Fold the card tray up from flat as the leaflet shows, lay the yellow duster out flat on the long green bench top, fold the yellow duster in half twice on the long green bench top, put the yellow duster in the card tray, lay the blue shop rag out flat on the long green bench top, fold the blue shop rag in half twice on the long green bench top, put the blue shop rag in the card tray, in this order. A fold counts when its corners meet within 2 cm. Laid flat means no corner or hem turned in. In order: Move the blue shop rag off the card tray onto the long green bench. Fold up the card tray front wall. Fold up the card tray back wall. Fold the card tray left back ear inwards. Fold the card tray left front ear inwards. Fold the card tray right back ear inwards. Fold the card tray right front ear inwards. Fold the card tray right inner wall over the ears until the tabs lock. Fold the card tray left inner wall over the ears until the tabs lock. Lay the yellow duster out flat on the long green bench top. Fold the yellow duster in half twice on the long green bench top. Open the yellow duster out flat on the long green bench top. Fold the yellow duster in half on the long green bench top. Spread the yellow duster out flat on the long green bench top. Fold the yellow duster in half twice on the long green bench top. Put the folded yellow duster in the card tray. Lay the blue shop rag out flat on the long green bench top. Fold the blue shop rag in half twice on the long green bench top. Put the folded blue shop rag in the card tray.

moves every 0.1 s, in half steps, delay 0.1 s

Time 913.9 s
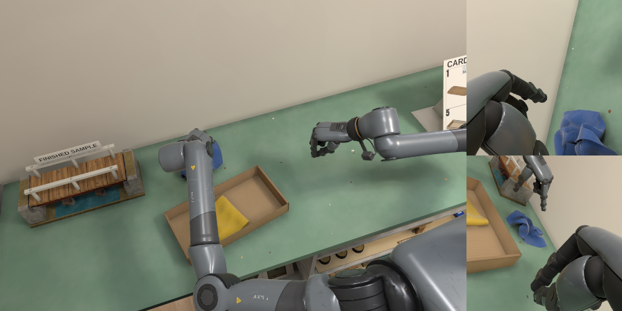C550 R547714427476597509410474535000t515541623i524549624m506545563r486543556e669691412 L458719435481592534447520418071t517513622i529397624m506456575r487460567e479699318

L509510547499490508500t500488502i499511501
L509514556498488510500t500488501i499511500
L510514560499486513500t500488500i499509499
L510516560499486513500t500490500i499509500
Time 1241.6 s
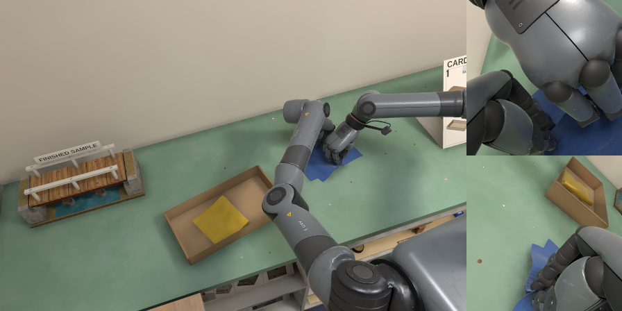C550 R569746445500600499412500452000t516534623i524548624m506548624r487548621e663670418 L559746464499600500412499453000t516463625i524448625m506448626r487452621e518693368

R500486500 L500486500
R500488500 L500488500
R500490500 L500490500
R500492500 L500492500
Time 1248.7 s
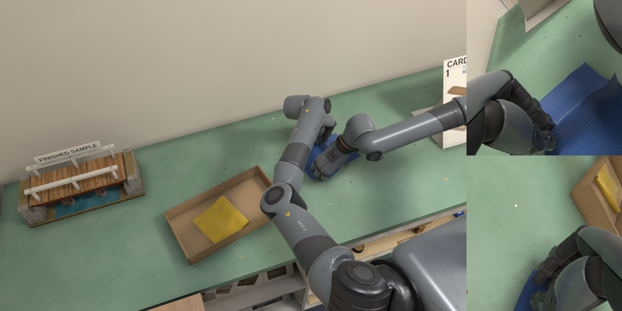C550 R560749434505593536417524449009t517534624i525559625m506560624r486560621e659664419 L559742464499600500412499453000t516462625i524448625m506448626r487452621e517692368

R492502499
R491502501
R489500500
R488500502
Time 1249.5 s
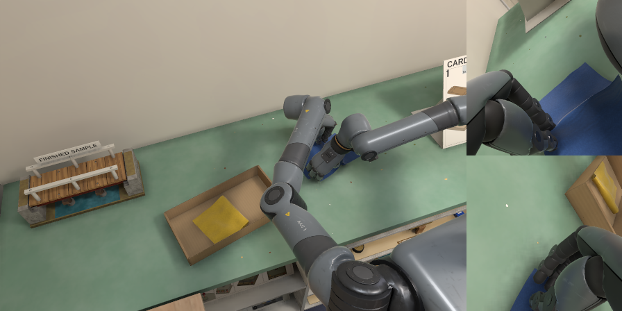C550 R557749434505593536417524449010t517534624i525561624m506560624r486560621e655665420 L559742464499600500412499453000t516462625i524448625m506448626r487452621e517692368

R490502502
R491502501
R493500501
R493500501
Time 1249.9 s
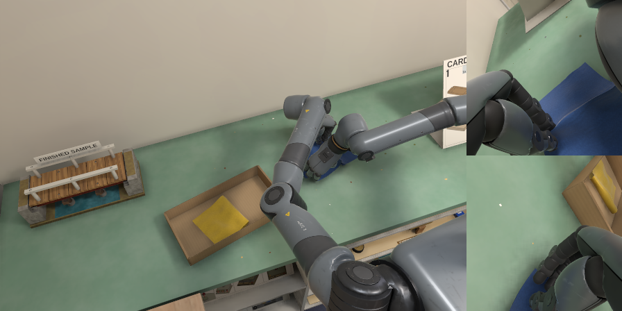C550 R554748434505593536417524449010t517534624i525560625m506560624r486560621e653665420 L559742464499600500412499453000t516462625i524448625m506448626r487452621e517692368

hold
Ri500501500
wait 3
R497500501
R493502501
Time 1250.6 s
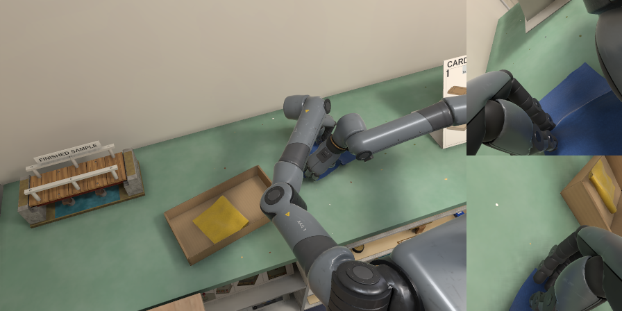C550 R554748435505593536417524449010t517534624i525561625m506560624r486560621e653665420 L559742464499600500412499453000t516462625i524448625m506448626r487452621e517692368

R491500501
R493500501i500501501
R493500501
hold
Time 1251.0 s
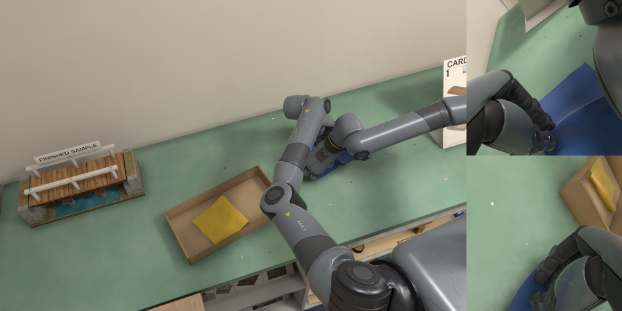C550 R552748435505593536417524449010t517534624i525560625m506560624r486560621e651666420 L559742464499600500412499453000t516462625i524448625m506448626r487452621e517692368

R497500501i500501500
hold
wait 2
R504492502t500495500i501506500m500505500r500504500
R507482503496502500500t500490500i501513500m500510500r499510500
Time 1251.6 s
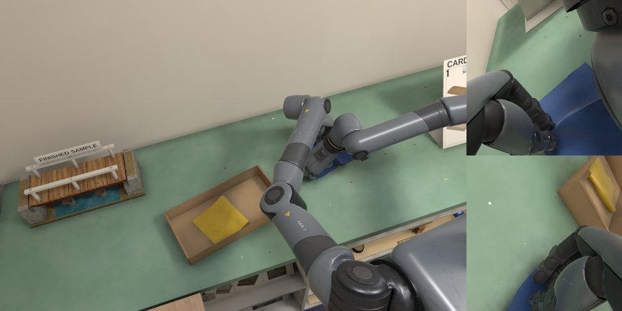C550 R551748435505593536417524449010t517534624i525560625m506560624r486560621e651666420 L559742464499600500412499453000t516462625i524448625m506448626r487452621e517692368

R511474505493504501500t500486500i501515500m500514500r499510500
R517470507488504502500t500489500i501510500r499511500
R521468511485504505500i500504500
R527474513481506503500
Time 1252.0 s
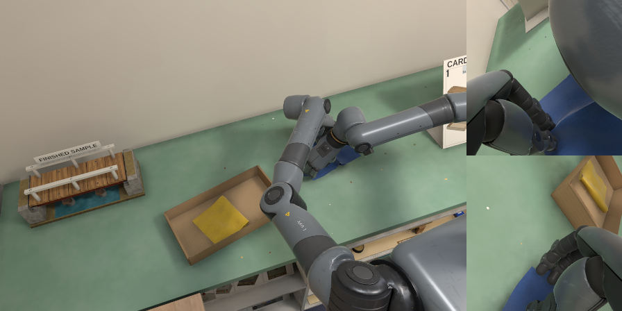C550 R554744436505595531416521450036t517521624i526575625m506573624r485571621e654664420 L559742464499600500412499453000t516462625i524448625m506448626r487452621e517692368

R532480517480506502500
R531482519479506504500
R531486519479504504500
R532492522481502503500
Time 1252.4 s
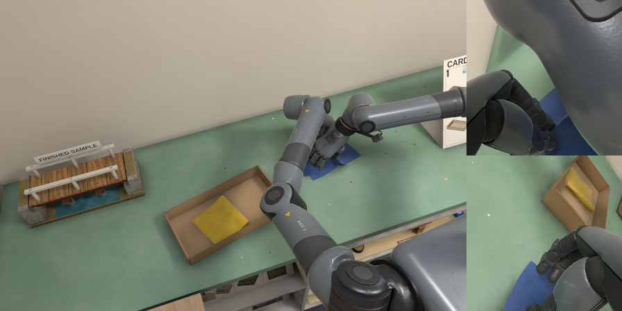C550 R560739439503599517414511451039t517519624i526575625m506575624r485575621e660664419 L559742464499600500412499453000t516462625i524448625m506448626r487452621e517692368

R530494521484502502500
R526496520485502500500
R520498515487500501500
R513500510491500501500e502500501
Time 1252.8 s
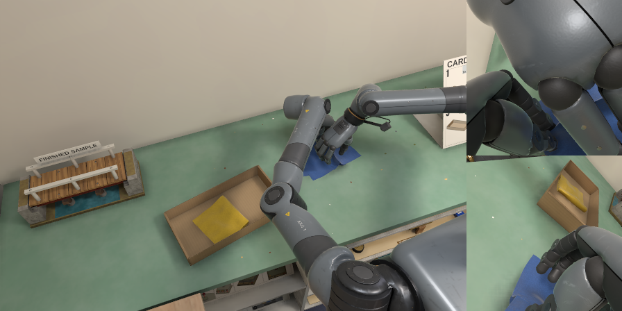C550 R567737443501600504413503452039t517519624i526575625m506575624r485575621e664666418 L559742464499600500412499453000t516462625i524448625m506448626r487452621e517692368

R508500506
hold
R501500498500500500500
hold
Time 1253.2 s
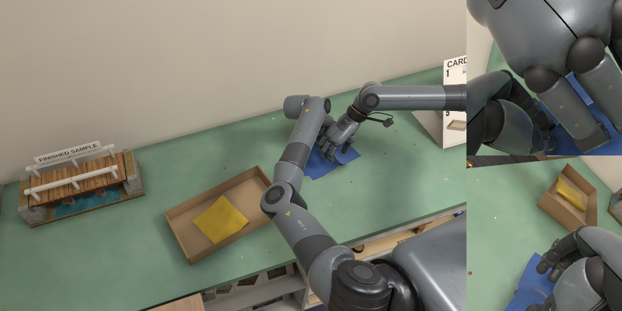C550 R569737444500600500413501451039t517519624i526575625m506575624r485575621e664666418 L559742464499600500412499453000t516462625i524448625m506448626r487452621e517692368

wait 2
Rt500496500i500504501m500496498r500499500
Rt500487501i501514502m500483488r501488496
Rt500476500i502523500m500471469r502473479
Rt500474498i502524498m500475459r502466456
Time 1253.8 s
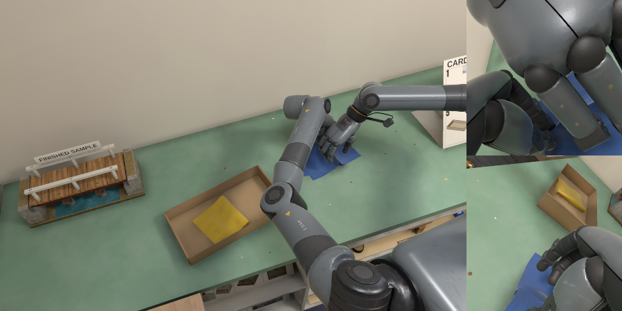C550 R569737444500600500413500451046t517511625i527584627m506564617r485568619e664666418 L559742464499600500412499453000t516462625i524448625m506448626r487452621e517692368

Rt500480497i501517497m500487465r501479457
Rm500497484r500492471
Rm500498494r500501488
Rm500500496r500500493
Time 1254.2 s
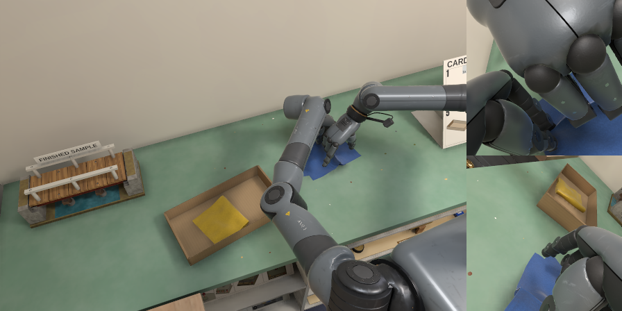C550 R569737444500600500413500451070t517488622i529605624m506544579r487540572e664666418 L559742464499600500412499453000t516462625i524449625m506448626r487452621e517692368

hold
hold
hold
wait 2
R493500497500506500500t501502501i500498501
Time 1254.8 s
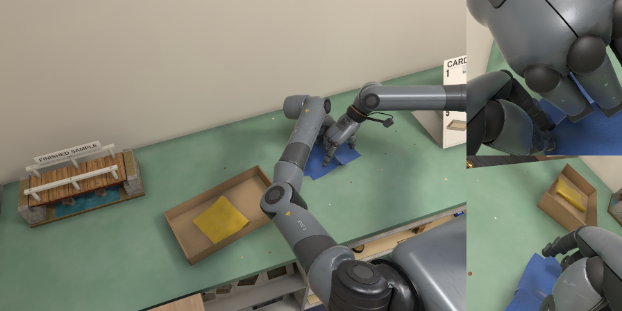C550 R569737444500600500413500451071t517487622i529605624m506544575r487540567e664666418 L559742464499600500412499453000t516462625i524449625m506448626r487452621e517692368

R486500492500516500500t500507502i499493501
R479498487500524500500t500511502i499489501
R476498486500528500500t500510501i499488500
R472498484500530500500t500511500i499488500
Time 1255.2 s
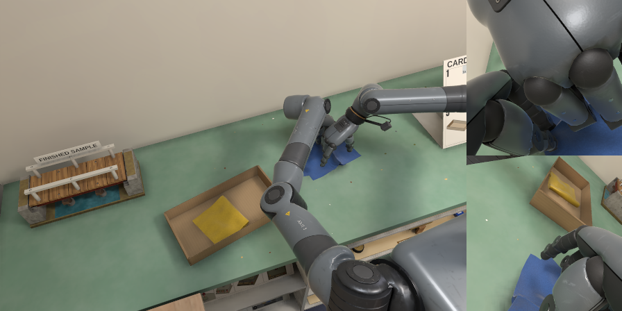C550 R566737443501600500408501461061t517493624i528598625m506544575r487540567e664665418 L559742464499600500412499453000t516462625i524449625m506448626r487452621e517692368

R472498484499532502500t500510500i499488500
R473500487499532502500t500510500i499487500e494474500
R474502489500532500500t500512500i499488500
R473502491500530500500t500510500i500495500
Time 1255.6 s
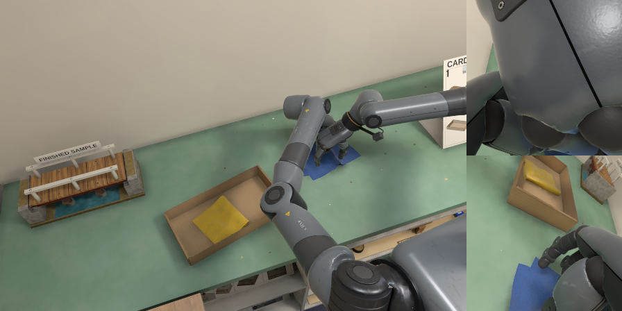C550 R560737440500600499401500483041t517506624i527583625m506544575r487540567e663661418 L559742464499600500412499453000t516462625i524449625m506448626r487452621e517692368

R473504491501530503500t500509500i500496500
R474508494501532503500t500499500i500497500
R474506494499532502500t500503500i499491499m500499498r500500498
R476506495500532500500t500501500i500499500m500499500r500499500
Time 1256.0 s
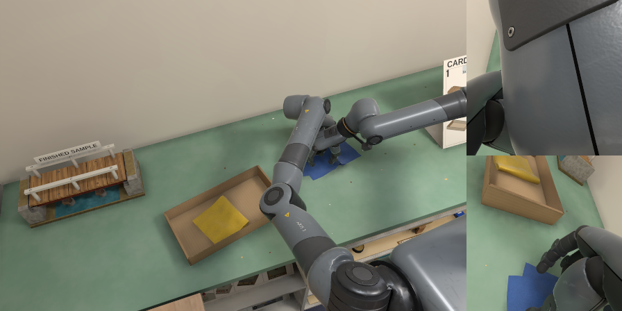C550 R555738438500600500400500506027t517516624i526575625m506544575r487540567e660658418 L559742464499600500412499453000t516462625i524449625m506448626r487452621e517693368

R476508495500530500500i500498500r500500501
R474512494501530503500t500502500i501503501m500500501r500500501
R476516496501530503500i500502500
R482524497499522502500
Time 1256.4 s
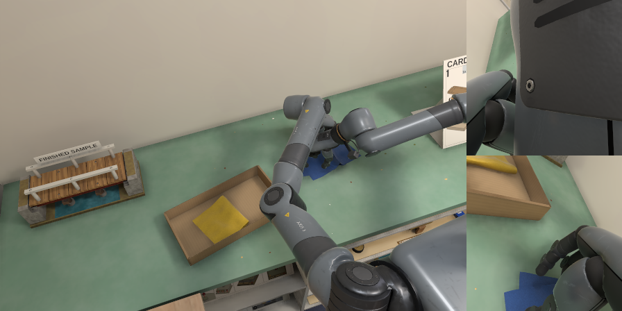C550 R549740437499600500404499529024t517517624i526572625m506543574r487540567e658663419 L559742464499600500412499453000t516462625i524449625m506448626r487452621e517693368

R490528498500512500500
R496526500502506501500
R500518500
R501510498
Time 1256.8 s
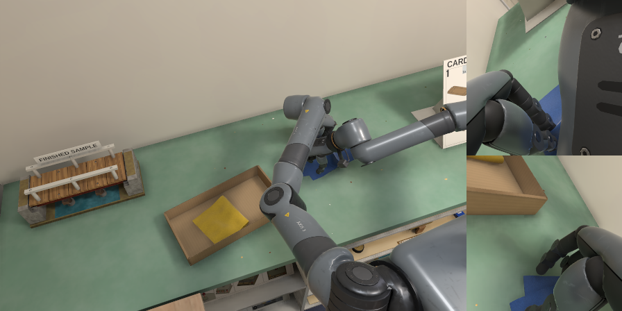C550 R547746437499600500408499540024t517518624i526574625m506543575r487540567e655670420 L559742464499600500412499453000t516462625i524449625m506448626r487452621e517693368

hold
R500500500
hold
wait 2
R502504501
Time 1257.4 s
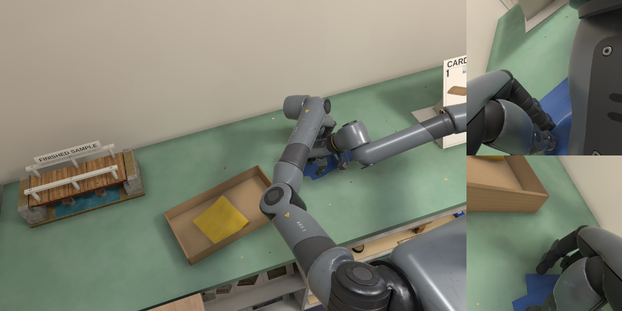C550 R547747437498600500408499540024t517518624i526574625m506543575r487540567e655671420 L559742464499600500412499453000t516462625i524449625m506448626r487452621e517693368

R504506502
R504508500
R504508500
hold
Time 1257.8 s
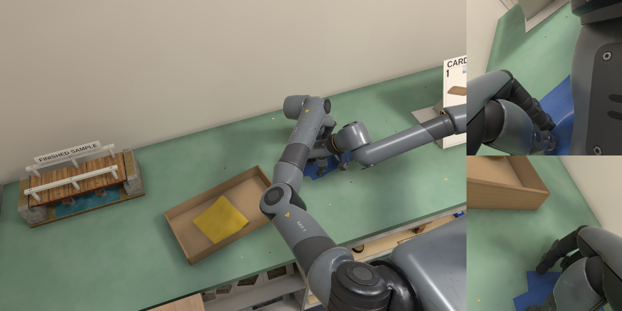C550 R547748437498600500408499540024t517518624i526574625m506543575r487540567e656671419 L559742464499600500412499453000t516462625i524449625m506448626r487452621e517693368

R502502501
hold
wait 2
R500504500
R498506499
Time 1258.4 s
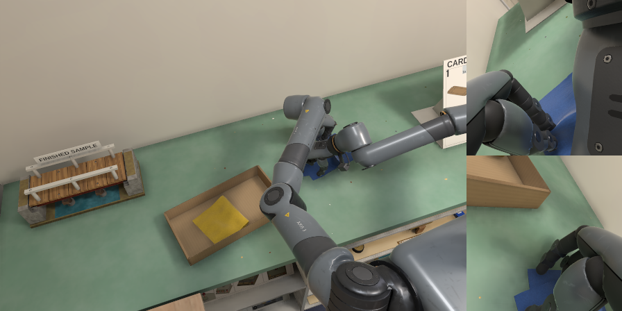C550 R548749437498600500408499540024t517518624i526574625m506543575r487540567e656672419 L559742464499600500412499453000t516462625i524449625m506448626r487452621e517693368

R498508499
R500508500
hold
hold
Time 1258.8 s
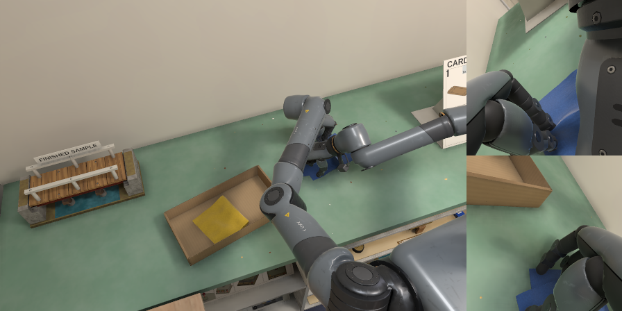C550 R547750437498600500408499540024t517518624i526574625m506543575r487540567e655673419 L559742464499600500412499453000t516462625i524449625m506448626r487452621e517693368

hold
hold
Rt500501499
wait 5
R500504500499500497500
Rt499501501
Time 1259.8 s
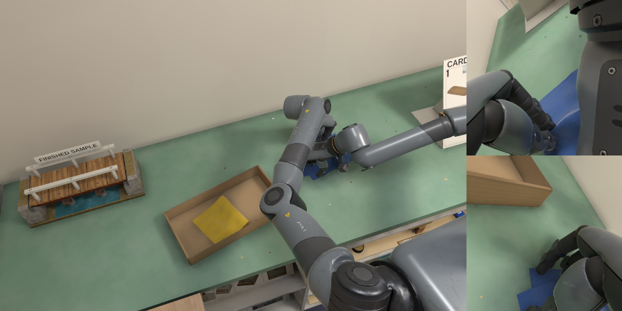C550 R548750437499600500408499540024t517518623i526574625m506543575r487540567e655673419 L559742464499600500412499453000t516462625i524449625m506448626r487452621e517693368

R500502500
Rt500500501
hold
hold
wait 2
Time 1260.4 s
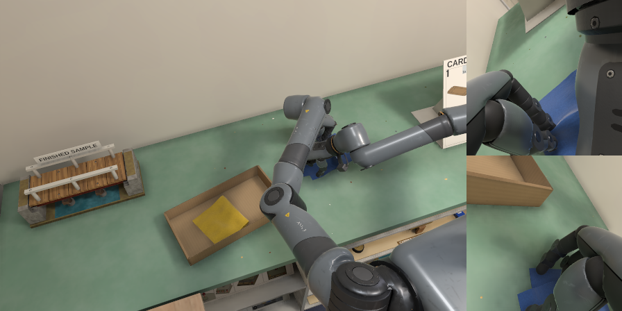C550 R547750437500600499408500540023t517519623i526574625m506543575r487540567e655672420 L559742464499600500412499453000t516462625i524449625m506448626r487452621e517693368

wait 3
Rt500499499
hold
hold
Rt500499500
Rt500505500i499495500
R502504501t500511500i499490500
Rt500502500i500497500
Rt501506500i500494499m500500498r500500498
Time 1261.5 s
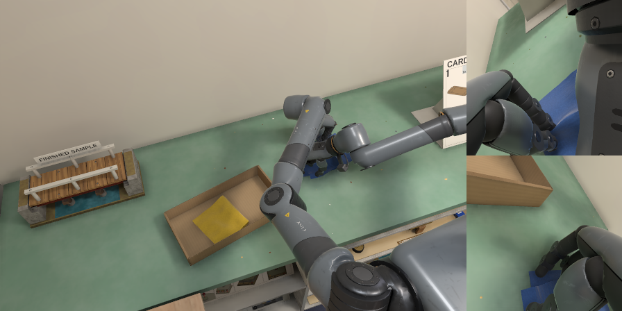C550 R547750437499600500408500540015t517524623i525568625m506543575r487540567e655672420 L559742464499600500412499453000t516462625i524449625m506448626r487452621e517693368

Rt501508499i500492498m500500497r500500497
Rm500500497
R500502500m500500497r500500497
Rt500505499i500496499m500500497r500500497
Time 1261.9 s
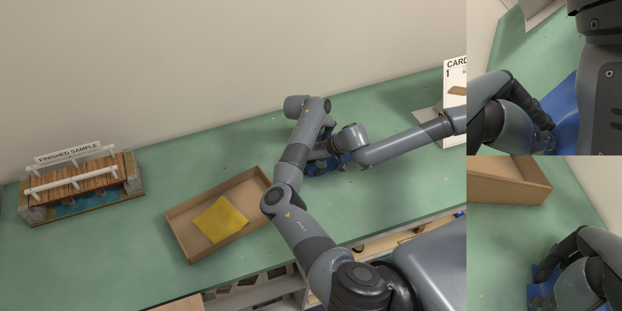C550 R548750437500600499408500540004t517531622i525561623m506544572r487540564e655672420 L559742464499600500412499453000t516462625i524449625m506448626r487452621e517693368

Rt500504499m500500497
R500502500i500497499m500500497r500500497
Rt500503500i500498500m500500497
Ri500498500m500500497r500500497
Rm500500497r500501497
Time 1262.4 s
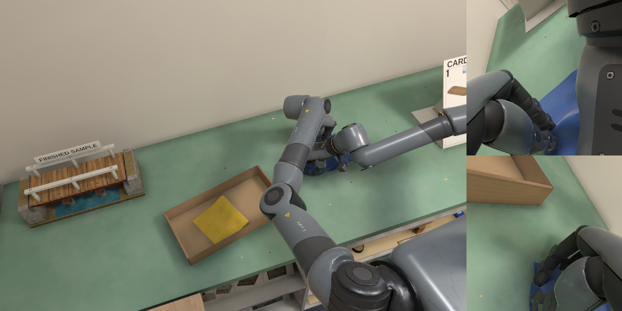C550 R548750437500600500408500540000t518535621i524557622m506544567r487540560e655673420 L559742464499600500412499453000t516462625i524449625m506448626r487452621e517693368

Ri500498500
Rt500499500i500500501m500501498r500501499
Rt500498501i500502501m500501500r500501500
R500498500i500503501m500500502r500500502
R500496500t499497501m500500504r500500503
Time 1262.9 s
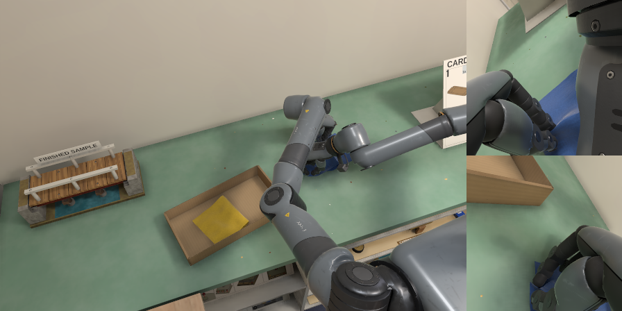C550 R548750437500600500408500540000t517536622i524556623m506544564r487542557e655672420 L559742464499600500412499453000t516462625i524449625m506448626r487452621e517693368

R500492500i500502501m500499505r500499504
R500488500m500500504r500499504
R500486500t500496501i500504501m500500506r500500506
R500486500t500496501i500504501m500500506r500499505
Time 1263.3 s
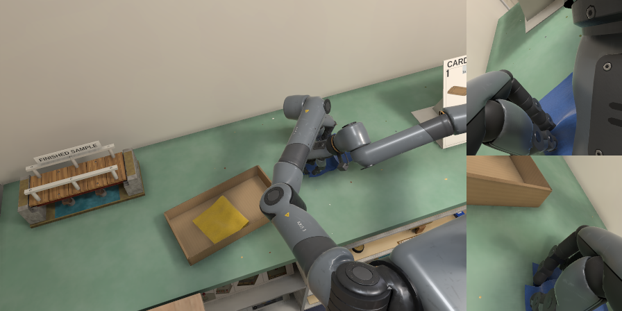C550 R548749437500600500408500540001t517534623i525559624m506544569r487541561e655672420 L559742464499600500412499453000t516462625i524449625m506448626r487452621e517693368

R500504500r500500504
hold
hold
R500498500
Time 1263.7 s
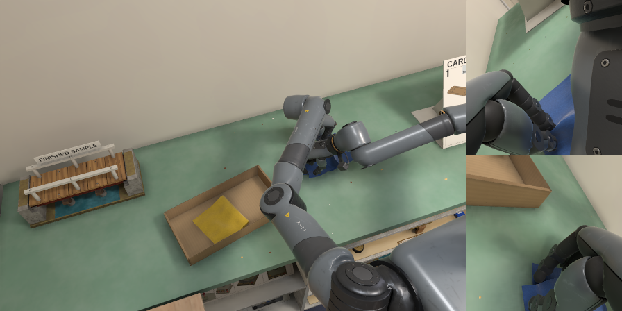C550 R548749437500600500408500540007t517530624i525563625m506544575r487540567e655672420 L559742464499600500412499453000t516462625i524449625m506448626r487452621e517693368

hold
hold
R500496500t500497500i500503500
R500492500t500492500i501508500
R500490500t500489500i501510500
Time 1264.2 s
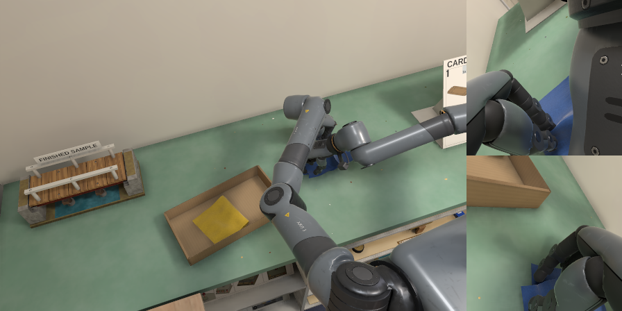C550 R548748437500600500408500540009t517529624i525565625m506544575r487541567e655671420 L559742464499600500412499453000t516462625i524449625m506448626r487452621e517693368

R501492498i501508500
hold
hold
hold
hold
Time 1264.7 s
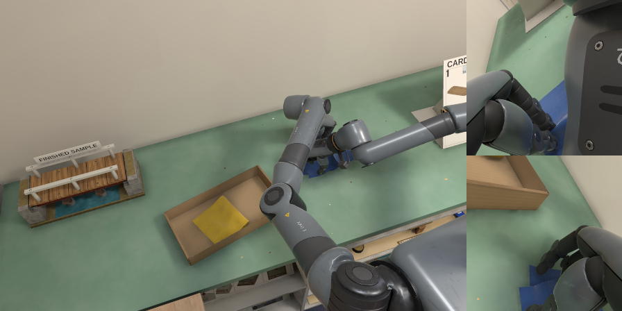C550 R548747437500600500408500540023t516519624i526574625m506544575r487541567e656671420 L559742464499600500412499453000t516462625i524449625m506448626r487452621e517693368

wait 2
L500502500t503481493i499510496m500506496r500498500
L500506500t502493497i500500499m500497498r499492500
L500508500t501506499i501488500m500488499r499484500
L500506500t501511499i501484501m500485500r498483500
Lt501513499i502483499m500487500
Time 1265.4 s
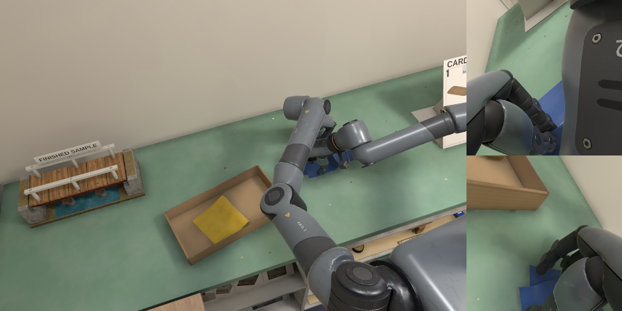C550 R548747437500600500408500540023t516519624i526574625m506544575r487541567e656671419 L559743464499600500412500453001t516463624i524447626m506444625r487445621e517693368

Lt500508500i501491499m500494500r499494500
hold
Lm500501500
hold
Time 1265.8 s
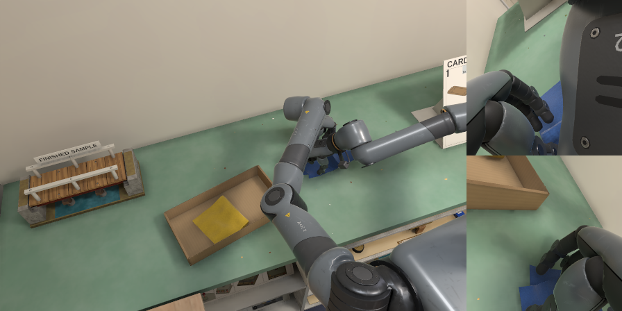C550 R548747437500600500408500540023t516519624i526574625m506544575r487541567e656671420 L559743464499600500412499453026t517474624i525432625m506432625r486433621e517693368

hold
R501490498500498500500t500508500i499493500 L498494499
R499480497503494499500t500513500i499488500 L496486498
R497472497505488498500t500514500i499487500 L494478500
R495472496507480494500t501504499i500496499m500500499r500500499 L491476501
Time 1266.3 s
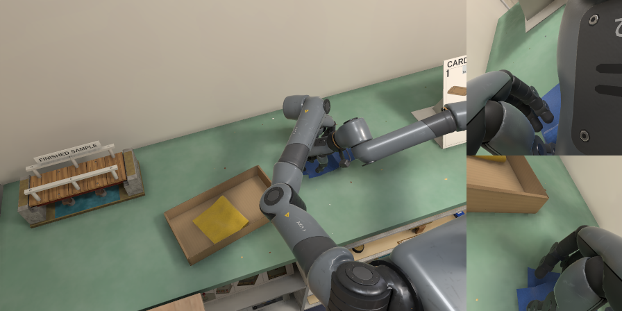C550 R548744437500600501407500537011t516527624i525566625m506544575r487541567e656669420 L558741464499600500412499453025t517474624i525432625m506433625r486433621e517693368

R493480495509474495500t501509498i499491497m500500498r500500498 L487476501
R493490497511470494500t500502500i500498500m500501500r500499500 L483480499
R492494499511470494500t500504499i499494499m500500499r500499500 L478484500
R490494498509470493500t500507498i499492498m500500497r500500498 L477488499
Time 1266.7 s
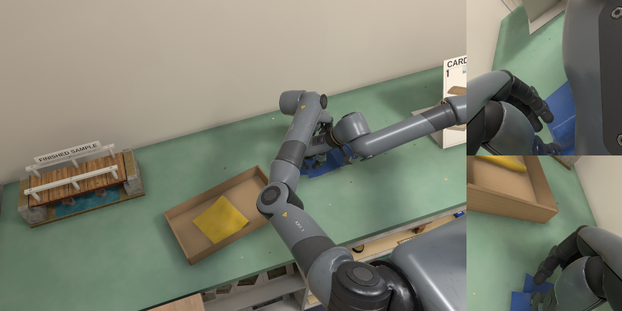C550 R546740436503600509402502518000t517534623i525559624m506544574r487540566e654664420 L555737464499600500412499453025t517474624i525432625m506433625r486433621e515691368

R493494497509470493500t500499500i500499500m500500501r500501500e478472500 L475492498500502500500
R493492497511470494500t501503499i500497499m500499500r500501500 L473496497
R493494497511470494500t500495502i501506502m500500503r500500502 L471498497500504500500
R495496496509470495500m500500501 L471498497500506500500
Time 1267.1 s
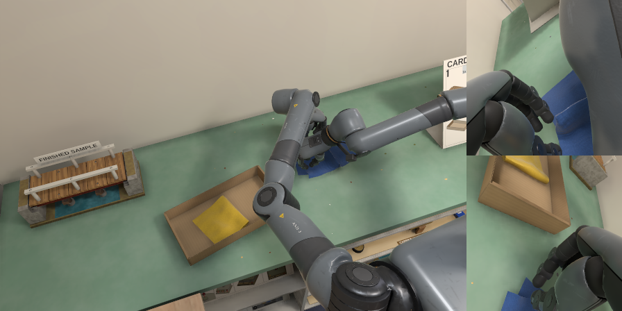C550 R544739436505598517400506495000t517537622i524554623m506543574r487541566e650659420 L549735463499600500411500454025t517474624i525432625m506433625r486433621e513691368

R495498496509470495500 L472500495500508500500
R498500495510470498500 L472502495500510500500
R499502493510470498500 L472504495498510499500
R499502493509470499500e494492500 L474502496498512499500
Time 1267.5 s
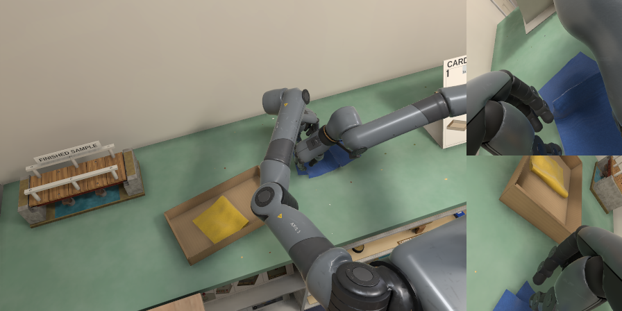C550 R543739435503597525404510474002t517533624i525559625m506544575r487540567e647656420 L543736462500600500408500460025t517474624i525432625m506433625r486433621e512690367

R498502495509472499500 L476504495500514500500
R500504496507474499500 L479504493499512502500
R500504496505480498500 L484504496499508502500
R502502496504486500500 L490500498500506500500
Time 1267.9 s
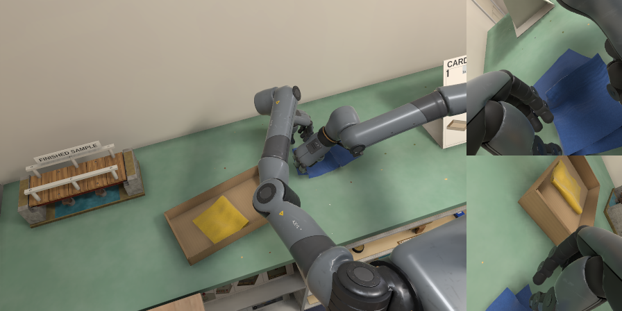C550 R543739434498595531412513455002t517533624i525559625m506544575r487540567e646656420 L538737461499600500405499469025t517474624i525432625m506433625r486433621e513688368

L494500498
R501500498500498500500 L498500499500502500500
hold
hold
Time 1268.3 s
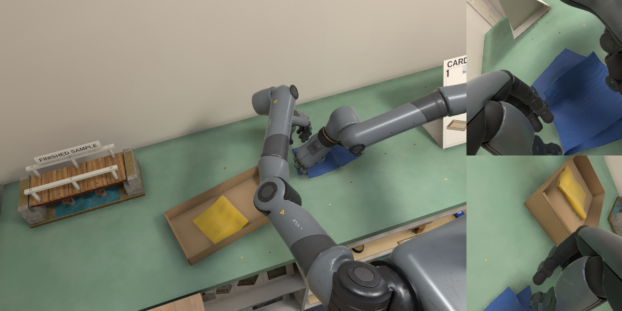C550 R543740434497594533414514451002t517533624i525559625m506544575r487540567e646656420 L537737461500600500404500471025t517474624i525432625m506433625r486433621e513687369

R498502506 L503504499502496496500
R495506511 L507506499504494491500
R492510514 L511510500506492485500
R490512518501500498500 L516514502508488482500
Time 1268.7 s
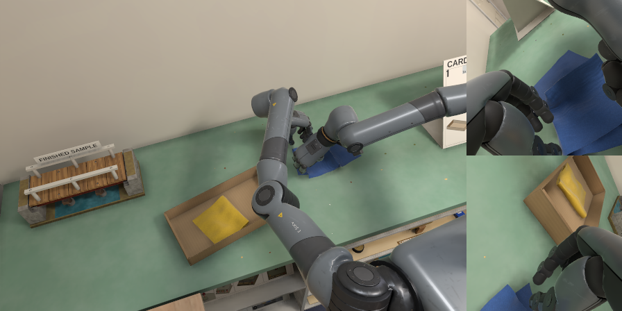C550 R542741436497595532414514451002t517533624i525559625m506544575r487540567e645657420 L538737461504600502405504468025t517474624i525432625m506433625r486433621e512689368

R492516520 L516518502506488481500
R492518518 L514518502505492483500
R493516517 L511520500505494487500
R495514513 L507520499503494493500
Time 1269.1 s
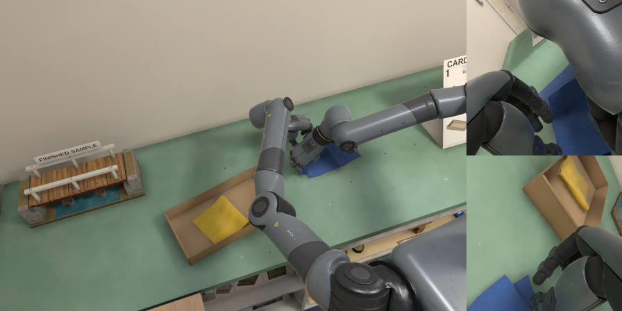C550 R540744440498595533414515451002t517533624i525559625m506544575r487540567e642660420 L542741462517598507409518462025t517474624i525432625m506433625r486433621e510695364

R496512509 L504516500502496494500
R498508506 L504510500
R498504504
L500502500
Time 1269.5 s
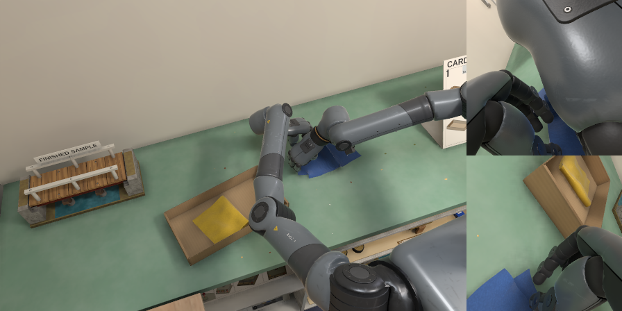C550 R539746442498594533414515451002t517533624i525559625m506544575r487540567e640662420 L543744462520598509411522460025t517474624i525432625m506433625r486433621e510698363

hold
hold
R503498499503500499500t500498500i500503500
Rt500492500i501508500
